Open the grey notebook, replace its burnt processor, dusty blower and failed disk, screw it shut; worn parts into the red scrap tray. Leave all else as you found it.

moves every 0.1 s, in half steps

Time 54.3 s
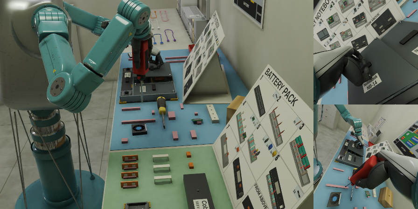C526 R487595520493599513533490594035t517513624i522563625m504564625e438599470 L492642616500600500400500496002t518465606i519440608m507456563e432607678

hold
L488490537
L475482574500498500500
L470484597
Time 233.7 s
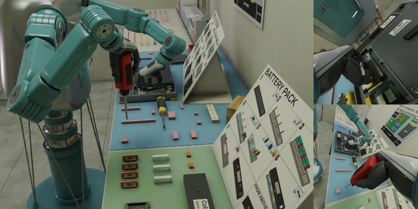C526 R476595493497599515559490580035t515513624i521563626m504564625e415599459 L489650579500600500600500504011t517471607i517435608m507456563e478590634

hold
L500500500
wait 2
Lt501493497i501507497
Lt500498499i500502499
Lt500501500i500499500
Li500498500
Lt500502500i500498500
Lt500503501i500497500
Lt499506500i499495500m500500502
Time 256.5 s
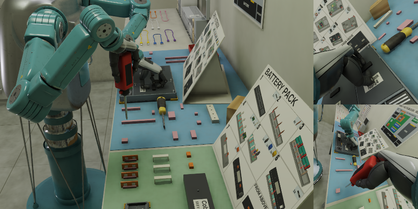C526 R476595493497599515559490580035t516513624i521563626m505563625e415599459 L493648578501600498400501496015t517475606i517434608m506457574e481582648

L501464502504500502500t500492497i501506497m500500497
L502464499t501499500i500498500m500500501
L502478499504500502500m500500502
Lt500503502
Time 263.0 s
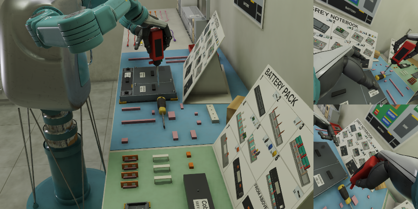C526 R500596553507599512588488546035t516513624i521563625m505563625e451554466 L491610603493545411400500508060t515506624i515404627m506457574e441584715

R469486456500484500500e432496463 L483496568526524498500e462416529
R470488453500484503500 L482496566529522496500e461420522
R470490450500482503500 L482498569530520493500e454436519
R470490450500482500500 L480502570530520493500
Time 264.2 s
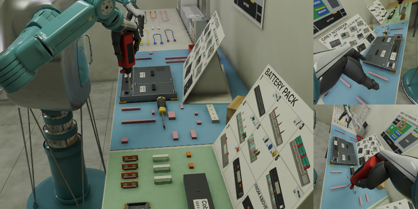C526 R476587517501599515559487580035t517513624i521563625m505563625e410574453 L471612664485596478422502562060t515506624i515404627m506457574e397573724

L463506605535530474500
L471506584527524480500
Rt503544486m499485493 L480504557519516486500
L490502527
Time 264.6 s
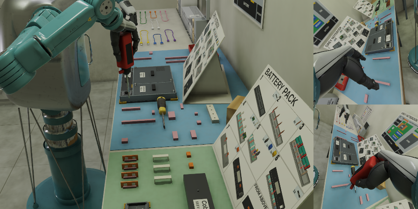C526 R475587516501599514558488581035t516513624i521563625m505563625e410574453 L465612683500600498434501575060t515506624i515404627m506457574e384579721

hold
L501502502
hold
hold
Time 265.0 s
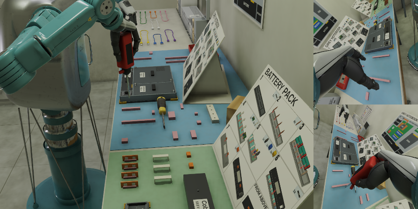C526 R475587516501599514558488580035t516513624i521563625m503563625e410574453 L465613684500600500434500575060t515506624i515404627m506457574e384579721

hold
hold
Rt502544486m501486494e503508500
Re508514501
Re511516502
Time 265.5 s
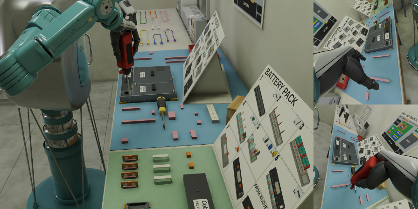C526 R475587516501599514558488580035t515513624i521563625m504563625e410576453 L465613684500600500434500575060t515506624i515404627m506457574e384579721

R502498499e511516502
Re511518502
R500498500e511520502
Re511520502
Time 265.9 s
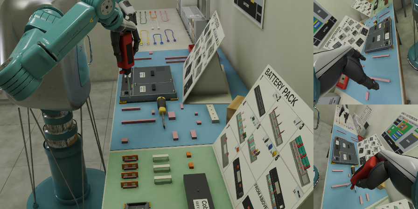C526 R475587516501599514558488580035t515513624i521563625m504563625e413580454 L465613684500600500434500575060t515506624i515404627m506457574e384579721

Re515522504
Re519524506
Re519526506
Re520528507
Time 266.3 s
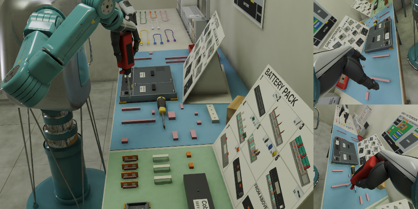C526 R476587516501599514558488580035t515513624i521563625m504563625e416585455 L465613684500600500434500575060t515506624i515404627m506457574e384579721

Re524530509
Re526532511
Re531536514
R500500530500496500500e530510507
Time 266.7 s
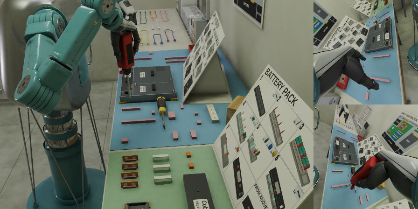C526 R476587516501599514558488581035t515513624i521563625m504563625e422592458 L465613684500600500434500575060t515506624i515404627m506457574e384579721

R498504571498492501500
R497506580498492501500
R497504562500494500500
R499502548503494500500e503444490
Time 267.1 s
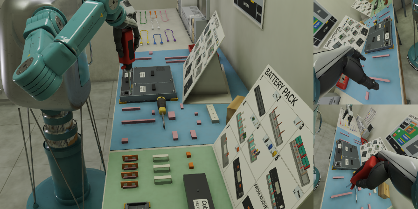C526 R475589529499599513554490584035t515513624i521563625m504563626e425581455 L465613684500600500434500575060t515506624i515404627m506457574e384579721

R500502543503494500500e509454496
R500502543e524480502
R499502546502496499500e551518514
R500504573502492499500
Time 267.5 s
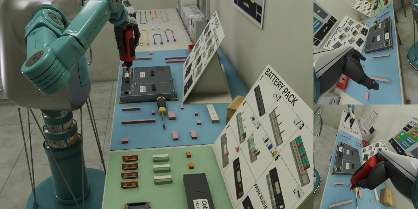C526 R475590539499599514551489585035t515513624i521563625m504563626e431577456 L465613684500600500434500575060t515506624i515404627m506457574e384579721

R500508607500488500500
R497510627500486500500
R497508627500486500500
R495510624502484499500
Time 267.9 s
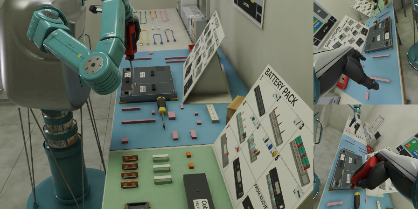C526 R475592566497599513542489590035t515513624i521563625m504563626e461588475 L465613684500600500434500575060t515506624i515404627m506457574e384579721

R495512624502484499500
R497512627502486499500
R499510628500486500500
R497508630501486502500
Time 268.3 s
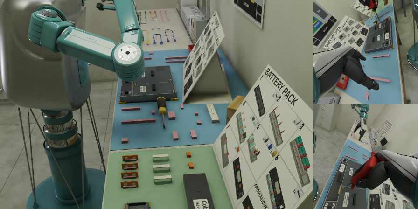C526 R474595593496599512531490595035t515513624i521563625m504564626e478589500 L465613684500600500434500575060t515506624i515404627m506457574e384579721

R494506629503486500500
R494506629503486500500
R499508628503486500500
R500508627503486500500
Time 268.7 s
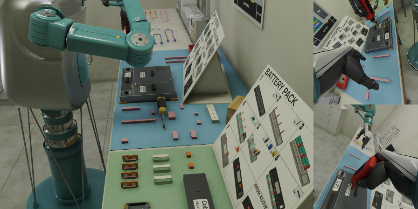C526 R473597620494599511521490597035t515513624i521563625m504564626e484588526 L465613684500600500434500575060t515506624i515404627m506457574e384579721

R499508623503486500500e498484601
R501508604503488498500e499468576
R501512579503492498500e500458547
R502516543503496500500e503470518
